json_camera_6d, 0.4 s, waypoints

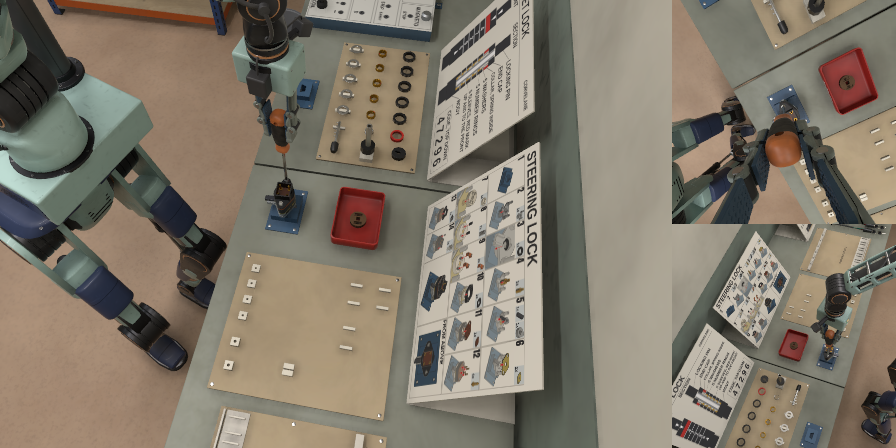R -101 -174 922, 0 48 88, 93 32 -18, 31. Base. Camera 1768, 0 -49 -87
{"arm": {"position": [-0.101, -0.174, 0.922], "rotation": [0.371, -0.813, 0.448, 0.929, 0.325, -0.179], "gripper": 0.031}, "base": [0.000, 0.000, 0.000]}

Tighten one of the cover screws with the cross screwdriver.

{"arm": {"position": [-0.101, -0.176, 0.918], "rotation": [0.075, -0.872, 0.484, 0.997, 0.067, -0.033], "gripper": 0.022}, "base": [0.000, 0.000, 0.000]}
